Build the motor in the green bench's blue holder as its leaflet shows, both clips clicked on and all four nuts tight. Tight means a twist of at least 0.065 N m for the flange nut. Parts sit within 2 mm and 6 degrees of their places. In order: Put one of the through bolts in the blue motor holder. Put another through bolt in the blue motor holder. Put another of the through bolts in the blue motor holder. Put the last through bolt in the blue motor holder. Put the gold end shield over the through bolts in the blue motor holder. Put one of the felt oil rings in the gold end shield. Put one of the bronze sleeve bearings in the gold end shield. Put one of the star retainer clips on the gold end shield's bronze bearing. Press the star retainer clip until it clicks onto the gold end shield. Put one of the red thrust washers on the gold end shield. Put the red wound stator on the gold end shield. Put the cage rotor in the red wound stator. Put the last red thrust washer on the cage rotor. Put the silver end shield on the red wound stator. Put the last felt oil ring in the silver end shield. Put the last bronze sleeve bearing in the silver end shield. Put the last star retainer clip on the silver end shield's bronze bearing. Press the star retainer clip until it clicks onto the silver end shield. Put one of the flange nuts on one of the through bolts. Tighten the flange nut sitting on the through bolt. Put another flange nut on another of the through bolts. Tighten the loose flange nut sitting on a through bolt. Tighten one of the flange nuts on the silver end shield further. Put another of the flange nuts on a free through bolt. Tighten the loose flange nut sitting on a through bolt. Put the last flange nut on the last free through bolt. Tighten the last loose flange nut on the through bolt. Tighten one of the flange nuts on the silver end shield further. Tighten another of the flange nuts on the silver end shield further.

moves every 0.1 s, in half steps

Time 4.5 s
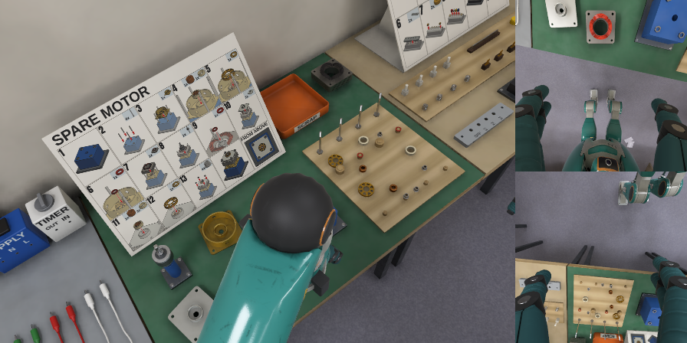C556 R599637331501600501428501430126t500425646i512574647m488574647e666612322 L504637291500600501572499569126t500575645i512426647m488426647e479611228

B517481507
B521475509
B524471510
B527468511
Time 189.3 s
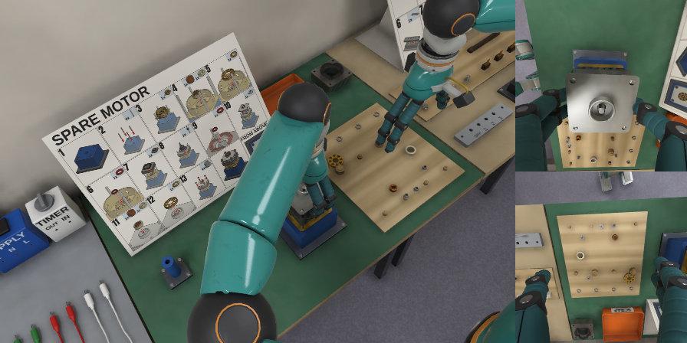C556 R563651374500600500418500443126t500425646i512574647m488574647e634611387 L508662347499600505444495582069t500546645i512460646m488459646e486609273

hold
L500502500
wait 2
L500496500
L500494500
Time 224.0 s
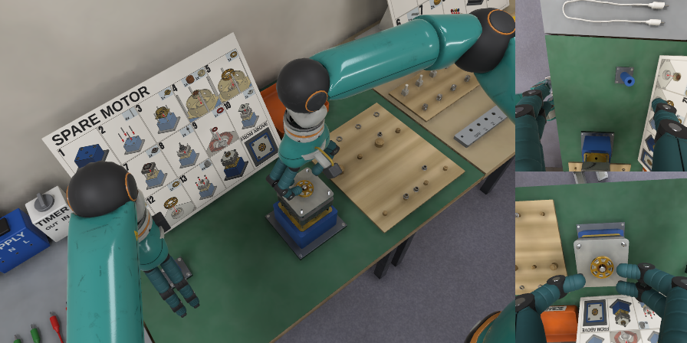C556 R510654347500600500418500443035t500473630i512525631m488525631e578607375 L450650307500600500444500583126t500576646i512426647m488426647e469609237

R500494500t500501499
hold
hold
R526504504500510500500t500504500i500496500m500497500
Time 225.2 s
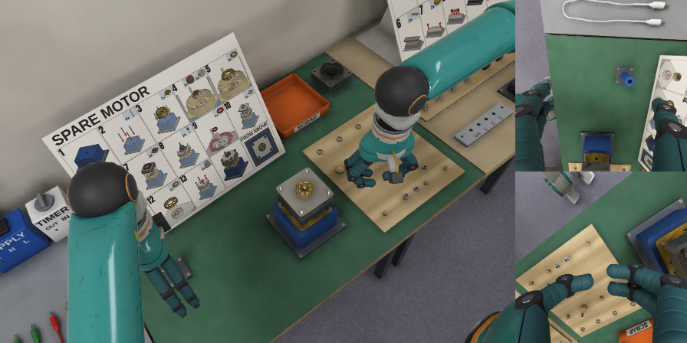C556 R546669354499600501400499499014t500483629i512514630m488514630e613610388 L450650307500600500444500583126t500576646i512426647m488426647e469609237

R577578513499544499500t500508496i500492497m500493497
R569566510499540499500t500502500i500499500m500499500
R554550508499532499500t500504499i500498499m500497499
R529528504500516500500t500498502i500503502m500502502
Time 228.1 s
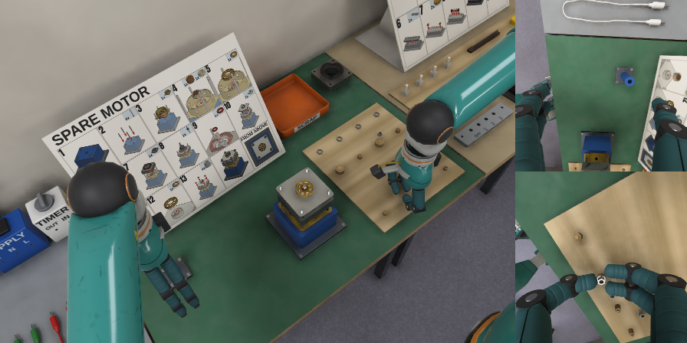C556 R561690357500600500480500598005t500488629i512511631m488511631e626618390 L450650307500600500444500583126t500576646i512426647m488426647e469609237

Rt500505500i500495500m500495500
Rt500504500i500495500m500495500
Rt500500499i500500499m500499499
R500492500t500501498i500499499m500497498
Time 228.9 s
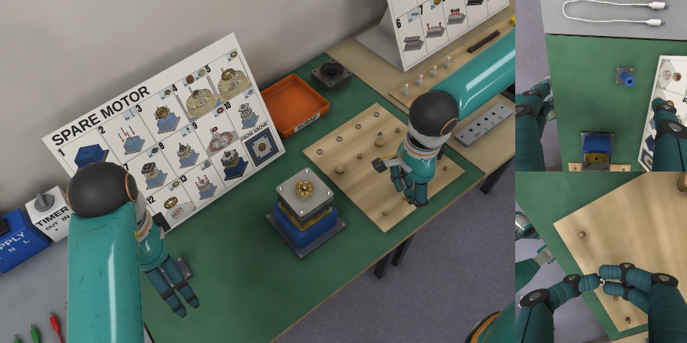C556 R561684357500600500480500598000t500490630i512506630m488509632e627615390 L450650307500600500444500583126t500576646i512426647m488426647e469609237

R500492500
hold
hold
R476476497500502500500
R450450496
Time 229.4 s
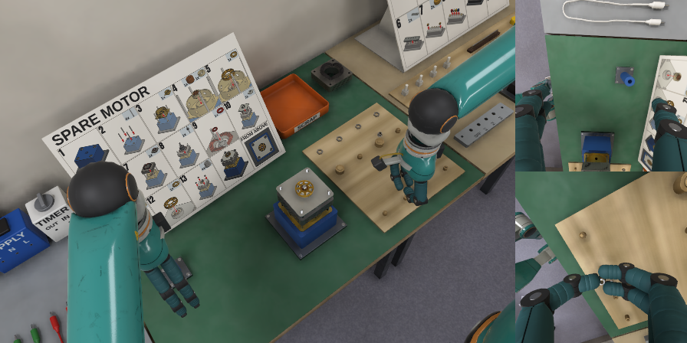C556 R560682357500600500480500598000t500490630i512505630m488509632e626614389 L450650307500600500444500583126t500576646i512426647m488426647e469609237

R430432494500504500500
R420422490500504500500
R416416489500504500500e421462480
R414418491501504501500
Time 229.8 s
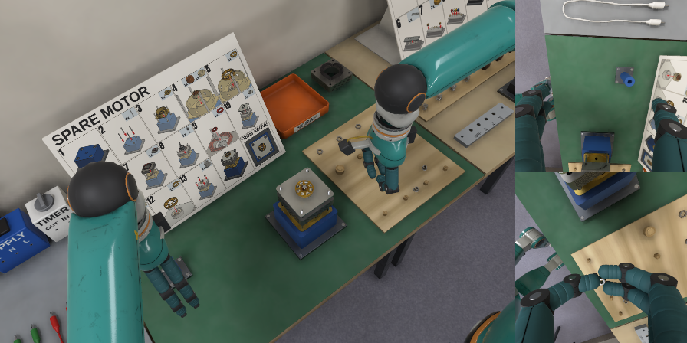C556 R543666355500600499483501599000t500490630i512505630m488509632e610608387 L450651307500600500444500583126t500576646i512426647m488426647e469609237

R407432490501504501500
R397448489500504500500
R387470488500504500500
R382490485501504501500
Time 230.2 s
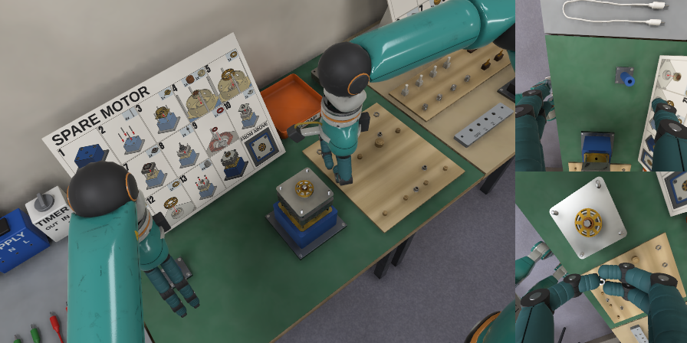C556 R521654352500600499486501599000t500490630i512505630m488509632e590604379 L450650307500600500444500583126t500576646i512426647m488426647e469609237

R383500487501506501500
R392504489e406506440
R422516492503502503500
R456524495503502503500
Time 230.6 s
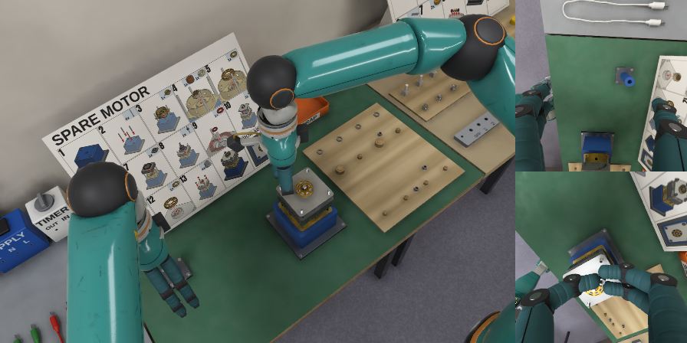C556 R499655349501600500489501599000t500490630i512505630m488509632e570605367 L450650307500600500444500583126t500576646i512426647m488426647e469609237

R483518501
R495508503
R499502501
hold
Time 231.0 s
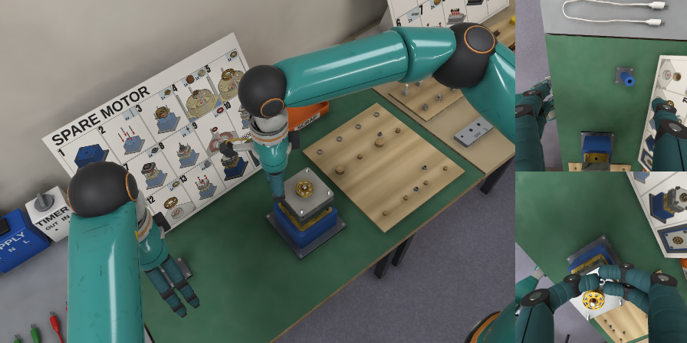C556 R497657349500600500489500599000t500490630i512505630m488509632e569607366 L450650307500600500444500583126t500576646i512426647m488426647e469609237

hold
R500506500
R500512500
R500514500
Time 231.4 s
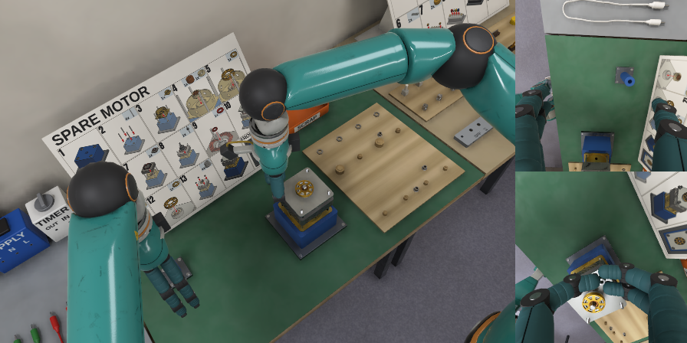C556 R497659349500600500489500599000t500490630i512505630m488509632e569607367 L450650307500600500444500583126t500576646i512426647m488426647e469609237

R500512500
R500510500
R500510500
hold
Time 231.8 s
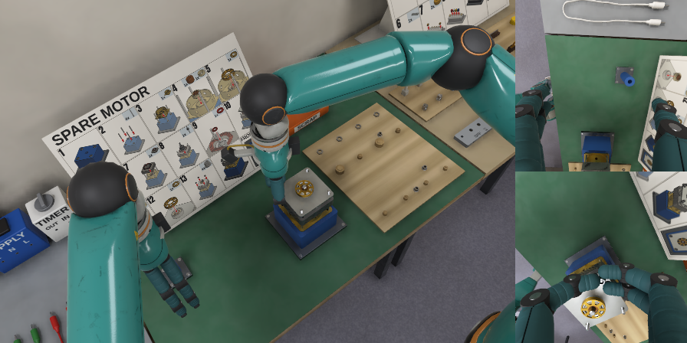C556 R497661349500600500489500599000t500490630i512505630m488509632e569609367 L450650307500600500444500583126t500576646i512426647m488426647e469609237

hold
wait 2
R500500503500540500500
R502500504500582500500t500504498i500499499m500494497e505486497
R503500505499598501500t500505497m500494496
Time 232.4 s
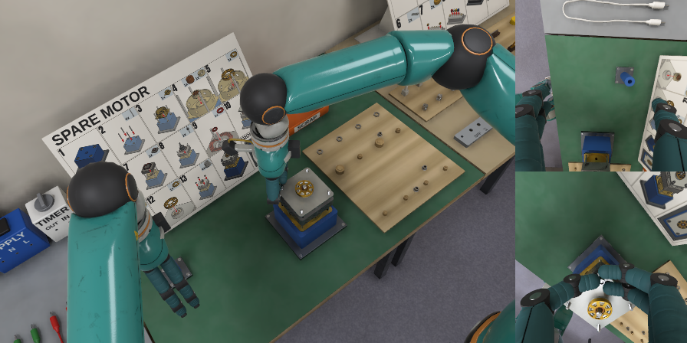C556 R497661350500600500519500598000t500490630i512505630m488509631e569607367 L450651307500600500444500583126t500576646i512426647m488426647e469609237

R503500505499598501500i500498498m500493496
R503500505500598500500i500498499
R502500504500584500500t500504498m500494497e500486494
R499500501500510497500t500501499i500500501m500498499
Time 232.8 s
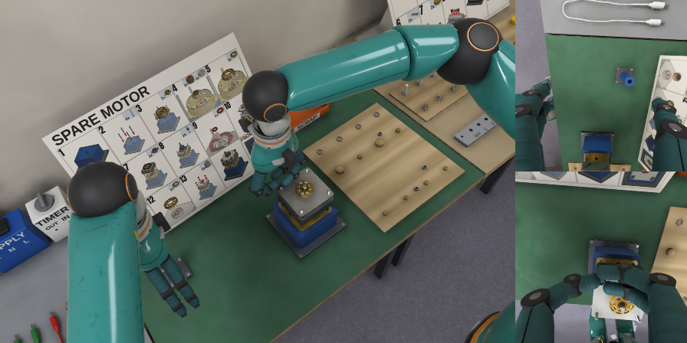C556 R497661351500600500577500563000t500490630i512503628m488509632e570605367 L450650307500600500444500583126t500576646i512426647m488426647e469609237

R497500497498430493500t500499500i500502501m500501500
R497502495495392490500t500498500i500504501m500502500
R495502493492386491500t500496500i500505500m500504500e479516487
R497502495491386492500i500505500e481510486
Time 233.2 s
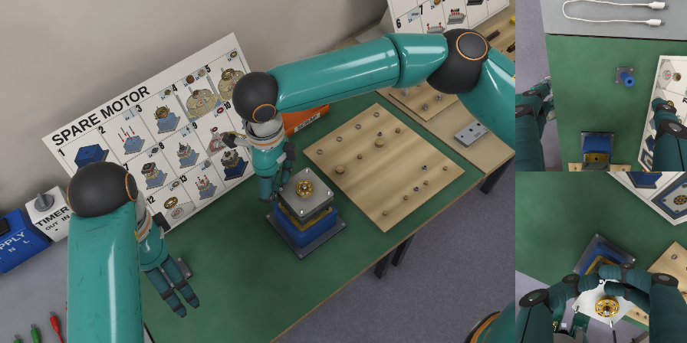C556 R497661350506600498522500597003t500488630i512506629m488511632e566609365 L450650307500600500444500583126t500576646i512426647m488426647e469609237

R500498494490384493500i500505501 L500500500
R501500493490384496500i500504501m500500499
R503500494490386499500
R504500496489386501500
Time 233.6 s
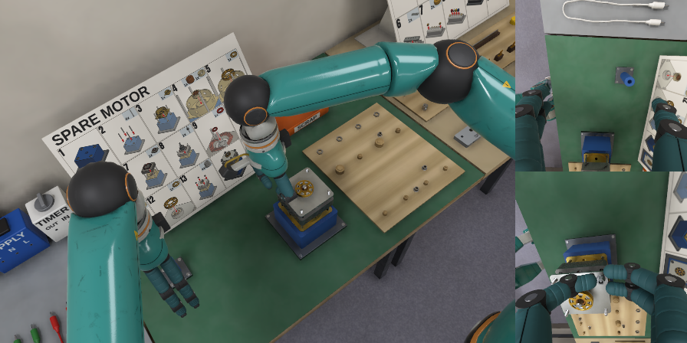C556 R497661348510599498441508580008t500486630i512511630m488513631e563612364 L450650307500600500444500583126t500576646i512426647m488426647e469609237

R504500496490392502500e502504504
R503500497493432502500
R501498499497476500500
hold
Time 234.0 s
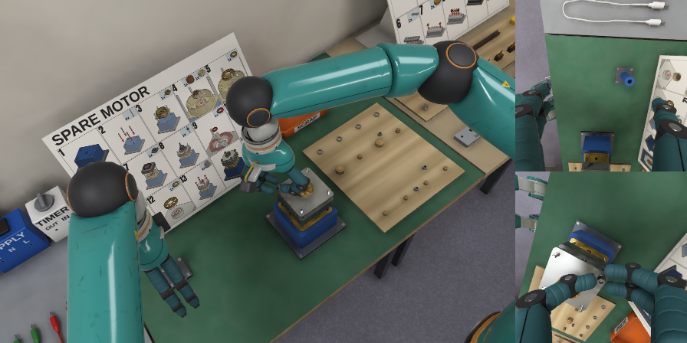C556 R498661348510599498409510540008t500486630i512512630m488512631e564613364 L450650307500600500444500583126t500576646i512426647m488426647e469609237

R500502500
hold
hold
R500500500500502500500
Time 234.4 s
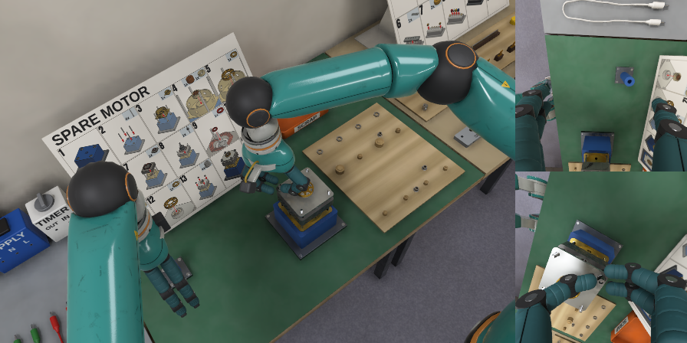C556 R498661348510599498409510540008t500486630i512512630m488512631e564613364 L450650307500600500444500583126t500576646i512426647m488426647e469609237

R500500500500504500500t500505500i500496501m500496500
Rt500506500m500495500
Ri500495500m500495500
Rt500504500i500495500m500495500
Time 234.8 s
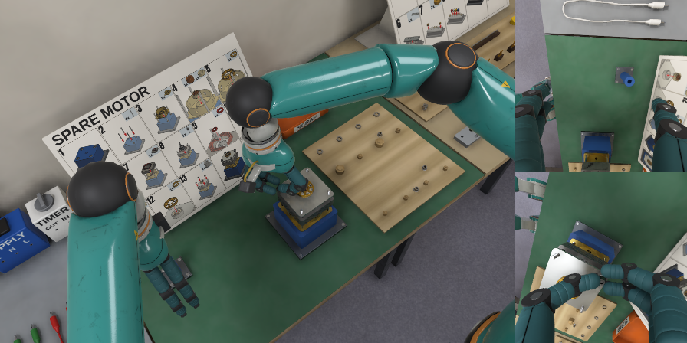C556 R498661348510599498410510542001t500490631i512507631m488510632e564613364 L450650307500600500444500583126t500576646i512426647m488426647e469609237

Rt500501498i500499499m500498498
Rt500503496i500499498m500496497
R500502500500508500500t500505495i500498498m500495496
R499500501506548500500
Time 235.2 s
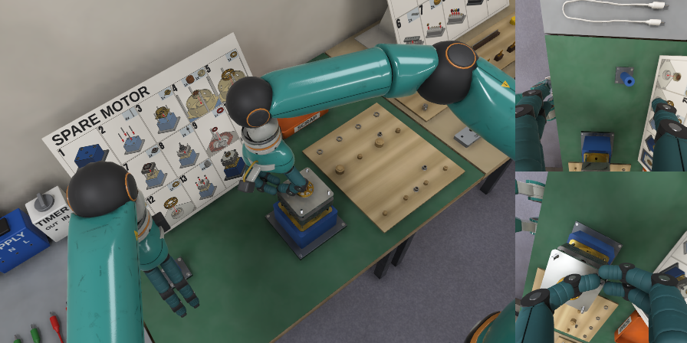C556 R498661348510599498413510548000t500491629i512505629m488510631e564613364 L450650307500600500444500583126t500576646i512426647m488426647e469609237

R496500504510590498500t500505497i500498499m500494497
R496500504511608499500e500486494
R496500504511612499500
R497500506511614499500
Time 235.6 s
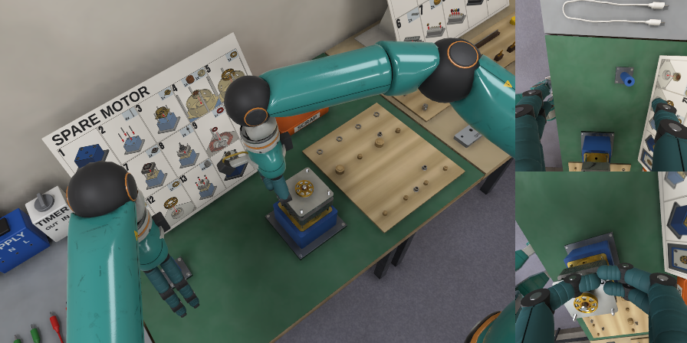C556 R497661349510599498474504597000t500491629i512504629m488510631e564611363 L450650307500600500444500583126t500576646i512426647m488426647e469609237

R499500507511614499500e498488496
R500500508511614499500
R503500508511614499500
R505500507510614498500e505482497
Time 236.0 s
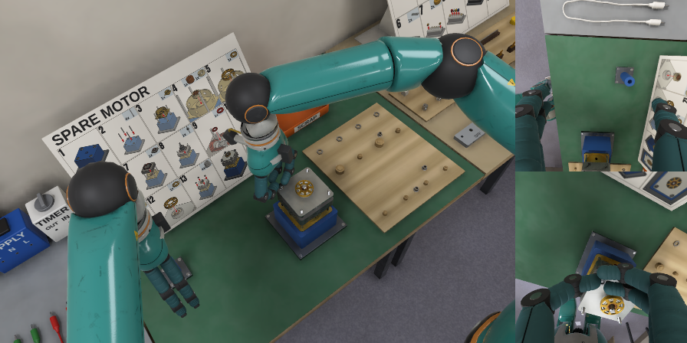C556 R497661350510599498556496583000t500491629i512504628m488510632e565609363 L450650307500600500444500583126t500576646i512426647m488426647e469609237

R503500505510598498500t500503498m500494497
R500500500503520500500t500501500m500498499
R498500496493434502500t500499500i500501500m500501500
R497500495489394501500t500497500i500502500m500502500
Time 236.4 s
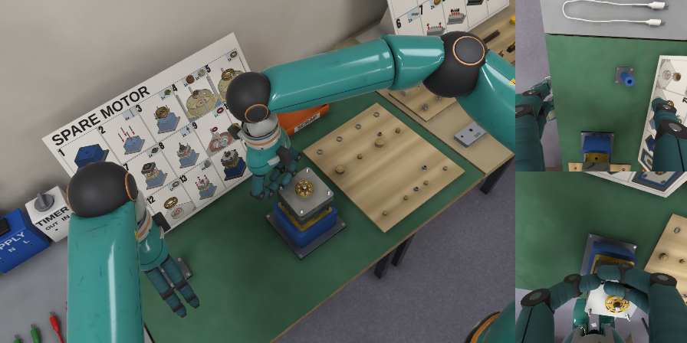C556 R497661350510599498552497585000t500491629i512504628m488510632e565608363 L450650307500600500444500583126t500576646i512426647m488426647e469609237

R497500495489386501500t500496500i500504500m500504500e494514500
R498502493489384501500m500503500
R500500494489384501500i500505501m500501499e499510501
R503500494487386502500i500505502
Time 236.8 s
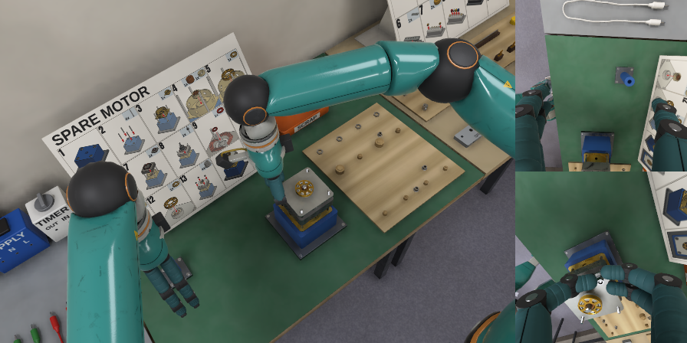C556 R497661349510599498469505595006t500487629i512509629m488513631e564611363 L450650307500600500444500583126t500576646i512426647m488426647e469609237

R503500494487386502500
R503502494490384502500e502508504
R503500494490392502500t500505500i500497501m500495500
R503498497493434502500i500496500
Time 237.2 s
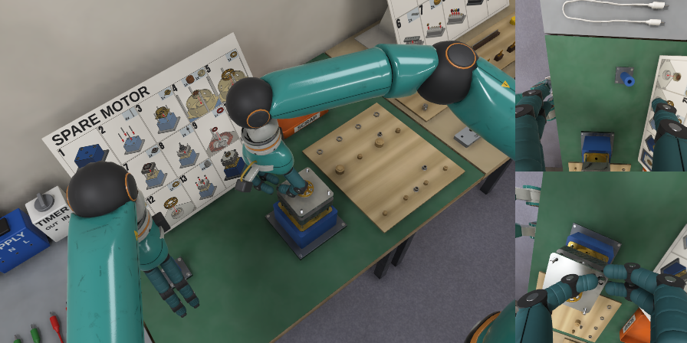C556 R497661348510600498411510544004t500489629i512510631m488511631e564613364 L450650307500600500444500583126t500576646i512426647m488426647e469609237

R503500500497476500500t500505500i500495500m500495500
Rt500499500i500495500m500499500
Rt500501498i500500499m500498498
Rt500503497i500499498m500496497
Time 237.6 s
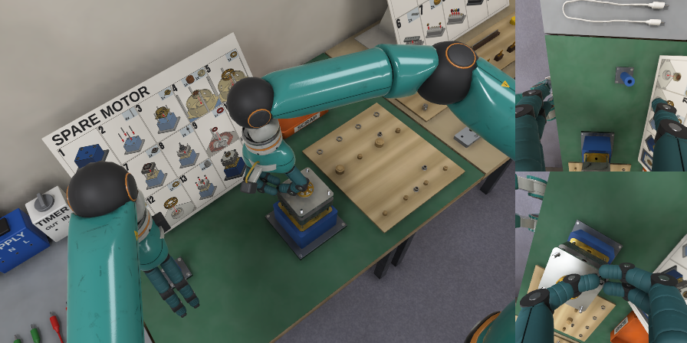C556 R498661348510599498409510540001t500490629i512506630m488509631e564613365 L450650307500600500444500583126t500576646i512426647m488426647e469609237

R499500501500508500500t500505497i500499498m500496497
R497500503504548498500
R496500504510592498500t500505497m500495497e497486492
R496500504513610498500i500499500m500494497
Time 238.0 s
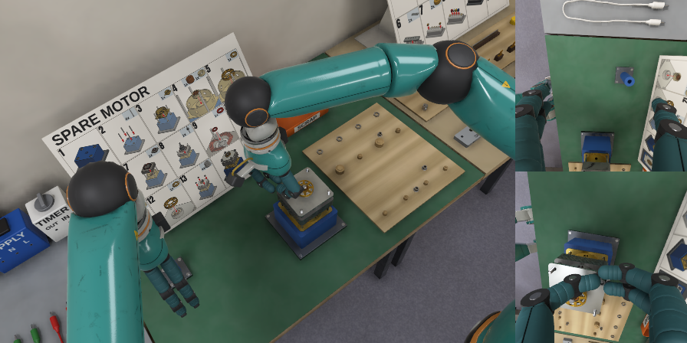C556 R497661348510599499436508576000t500491629i512505629m488510631e564612364 L450650307500600500444500583126t500576646i512426647m488426647e469609237

R497500506511614499500
R497500506511616499500
R499500507511616499500i500499500e503486497
R500500506511614499500
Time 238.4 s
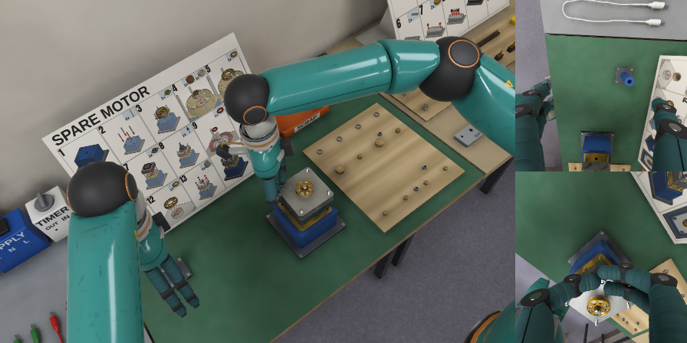C556 R497661350510599498516500599000t500491629i512504629m488510631e564610363 L450650307500600500444500583126t500576646i512426647m488426647e469609237

R503500505511614499500
R505500507513614498500e505484497
R505500507510600498500t500503499m500495498e504482496
R501500501500520500500t500501500m500498499e503494500
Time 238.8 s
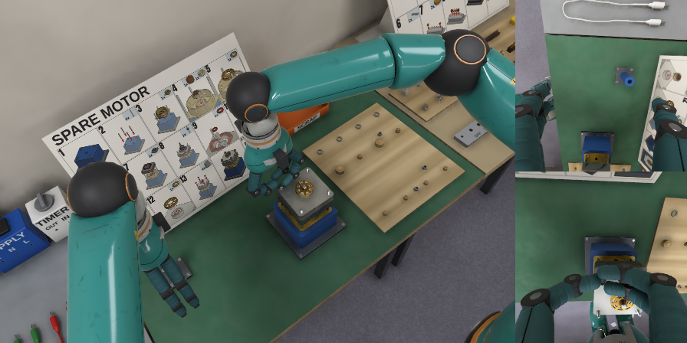C556 R497661351510599498578493563000t500491629i512504629m488510632e565607363 L450651307500600500444500583126t500576646i512426647m488426647e469609237

R497500497493434502500t500499500i500501500m500501500
R497502495490394502500t500497500i500503500m500502500
R497502495489386501500t500496500i500504500m500504500
R498500493489384501500m500502500e494514500
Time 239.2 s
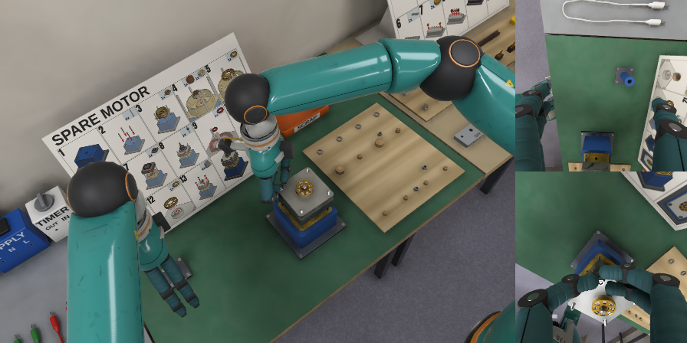C556 R497661350510599498512501599004t500488629i512507629m488513631e564610363 L450650308500600500444500583126t500576646i512426647m488426647e469609237

R498500493489384501500i500504501
R501500493489386501500i500504501e499510501
R503500494487386502500i500504501m500500499
R504500496489384503500i500503501m500499499
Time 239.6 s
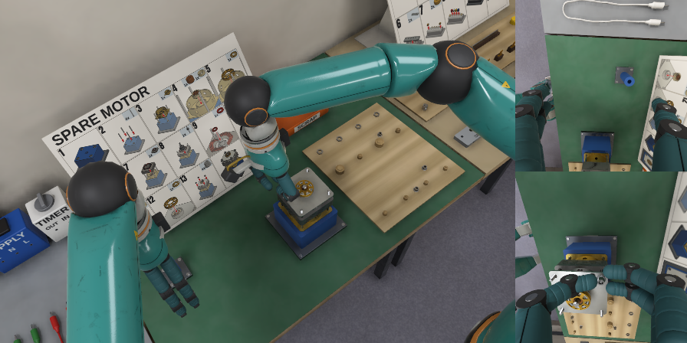C556 R497661348510599498433508573007t500487629i512511630m488513631e564612364 L450650307500600500444500583126t500576646i512426647m488426647e469609237

R505500497490392502500e503504505
R503500497494434500500i500501501
R501498499497476500500
hold
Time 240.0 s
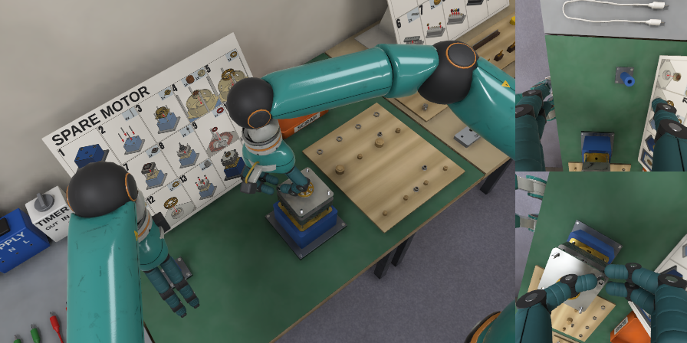C556 R498661348510599498409510540008t500487629i512512631m488512631e564613365 L450650307500600500444500583126t500576646i512426647m488426647e469609237

hold
hold
R500500500499498499500t500504500i500496500m500496500
Rt500505500i500495500m500495500
Ri500495500m500495500
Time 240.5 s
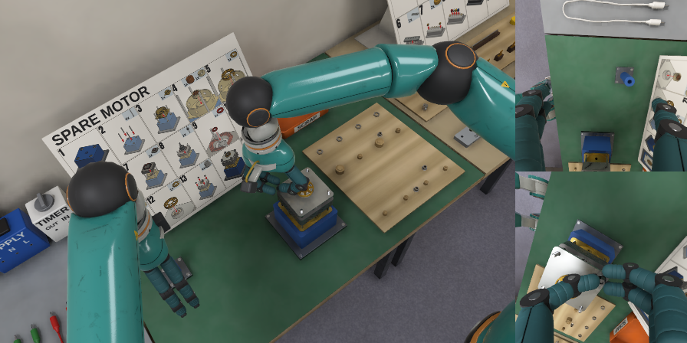C556 R498661348511599498408511539002t500490630i512509631m488510631e564613365 L450650307500600500444500583126t500576646i512426647m488426647e469609237

Rt500501500i500495500m500498500
Ri500500499m500498499
Rt500502498i500499499m500497498
Rt500504497i500499498m500495497
hold
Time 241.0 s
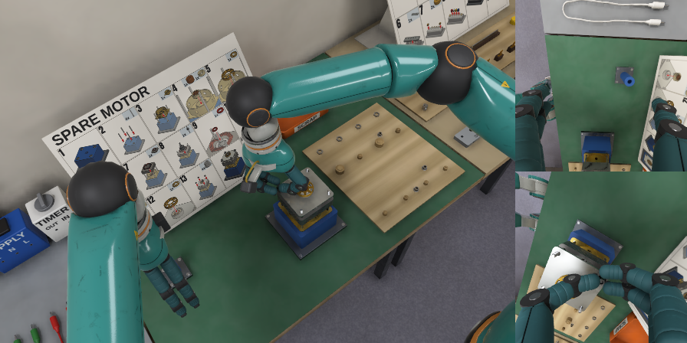C556 R498661348511599498409511539001t500490630i512506629m488509631e564613365 L450650307500600500444500583126t500576646i512426647m488426647e469609237

R500500500503508500500t500505497i500497499m500494497
R499500501506548500500
R495500503508590500500
R495500506511612499500t500506497e500488494
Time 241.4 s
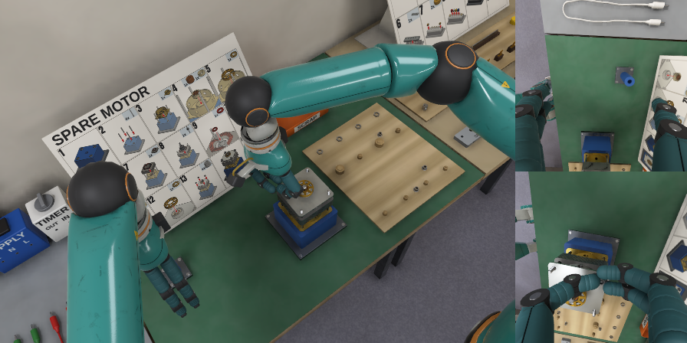C556 R497661348510599498435508576000t500490630i512504629m488509632e564613364 L450650307500600500444500583126t500576646i512426647m488426647e469609237

R497500506513616498500e498486493
R499500507513616498500
R499500507511616499500e503486497
R500500506511616499500
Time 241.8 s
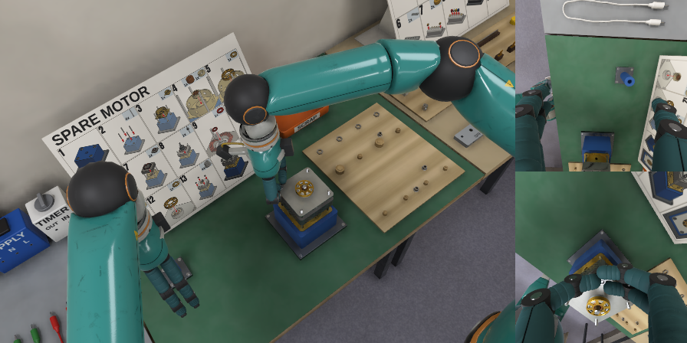C556 R497661350510599498516500599000t500491630i512504629m488510632e564610363 L450650307500600500444500583126t500576646i512426647m488426647e469609237

R502500507511616499500m500492496
R505500507511614499500e507486501
R504500504510600498500t500503498m500494497e505484497
R501502501501520499500t500501499m500498499
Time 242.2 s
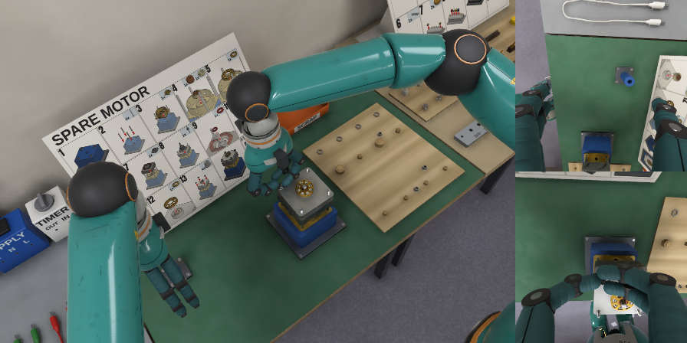C556 R498661351510599498578493562000t500491630i512504629m488510632e565607363 L450651307500600500444500583126t500576646i512426647m488426647e469609237

R497502497494434500500t500499500i500501500m500501500
R496502496490394502500t500498500i500502500m500503500
R497500495487386502500t500496500i500504500m500504500e496512502
R500500494489384501500t500496500i500504500
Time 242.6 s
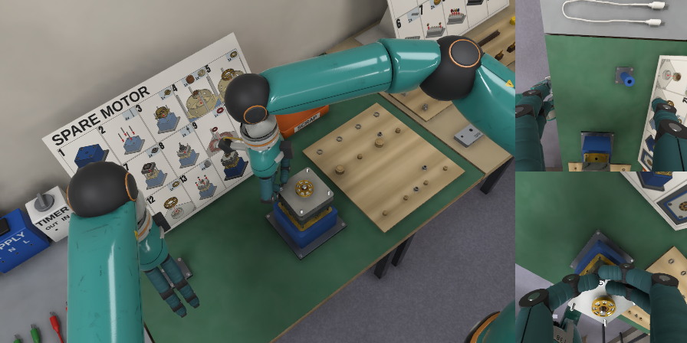C556 R497662350510599498512501599004t500488630i512506629m488513632e564610363 L450651308500600500444500583126t500576646i512426647m488426647e469609237

R501500493489384501500m500502500
R501500493487386502500i500504501e497508503
R501500493487386502500i500504501m500499499
R503498494487386502500
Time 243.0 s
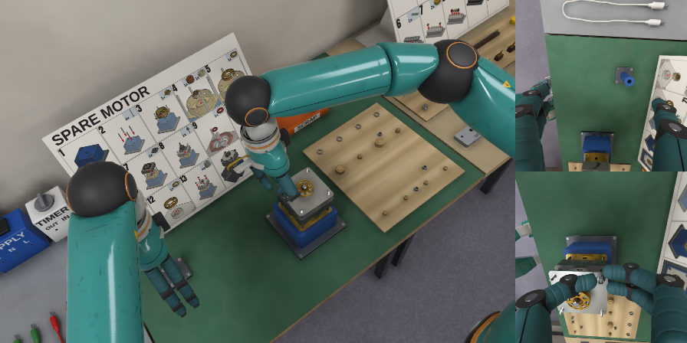C556 R497661348510599498433508574008t500487630i512510629m488513632e564612364 L450650307500600500444500583126t500576646i512426647m488426647e469609237

R504500496489392501500t500505500i500497501m500494498
R504500498494432500500m500494499
Rt500505500i500496501m500494499
Rt500502500i500496501m500498500
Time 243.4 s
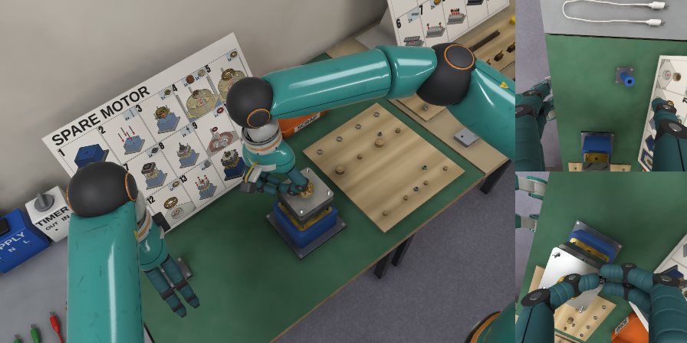C556 R498661348511599498409510541001t500490630i512507631m488509632e564614365 L450650307500600500444500583126t500576646i512426647m488426647e469609237

R500502500500500500500t500501498i500500499m500498498
Rt500503497i500499499m500497498
R499500501500508500500t500505496i500499498m500495497
R497500503504548498500e500488494
R497500503510590498500i500498499
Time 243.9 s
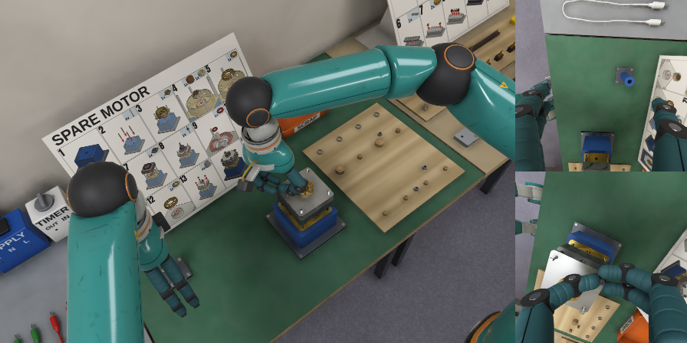C556 R498661348511599498416510554000t500490630i512505629m488510631e564613364 L450650308500600500444500583126t500576646i512426647m488426647e469609237

R496500504511610499500m500494497
R496500504511614499500
R497500506511616499500t500505497e501486496
R499500507513616498500
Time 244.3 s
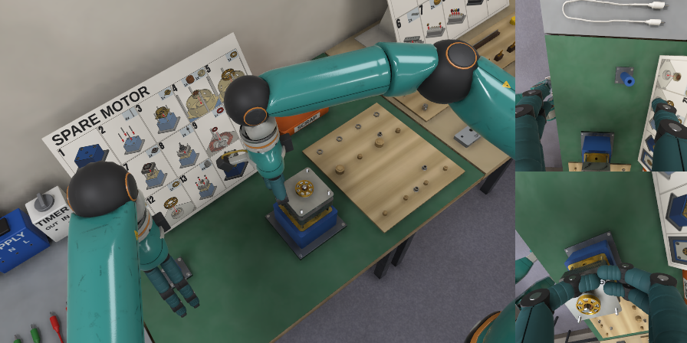C556 R497662349510599498484504599000t500491629i512504629m488510631e564611363 L450651308500600500444500583126t500576646i512426647m488426647e469609237

R502500507513614498500
R503500505511614499500e508482500
R505500507511614499500
R503500505510600498500t500503498m500495497
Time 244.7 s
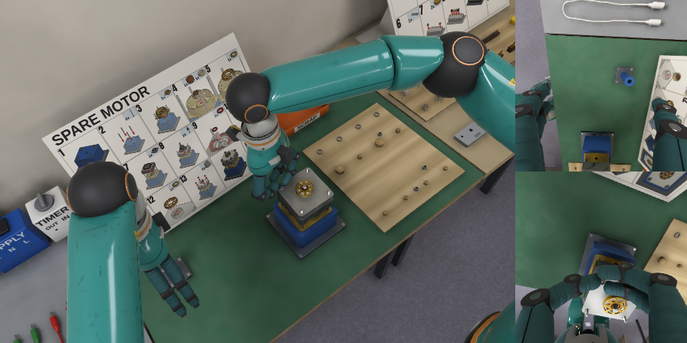C556 R497662350510599498564495576000t500491629i512504629m488510632e565607363 L450650307500600500444500583126t500576646i512426647m488426647e469609237

R500500500503520500500t500501499m500498499
R497500497494434500500t500499500i500501500m500501500
R498500496489394501500t500497500i500502500m500502500e494510500
R498502496487386502500t500496500i500504500m500504500
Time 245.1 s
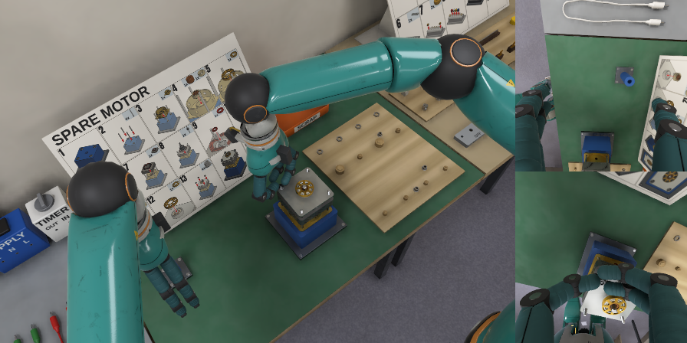C556 R497662350511599498543497590001t500490629i512505629m488511632e564609363 L450650307500600500444500583126t500576646i512426647m488426647e469609237

R498500493487384502500m500503500
R500500494489384501500e497510500
R501500493489386501500i500504501
R502500491487386502500m500499499
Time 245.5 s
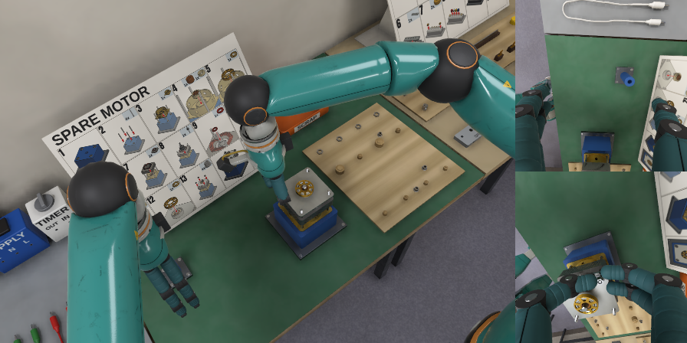C556 R497661349511599498460506591007t500487629i512508629m488513632e564611364 L450651307500600500444500583126t500576646i512426647m488426647e469609237

R503500494487386502500i500503501
R504500498490394502500i500502501e502504504
R503500497493432502500
Ri500501501
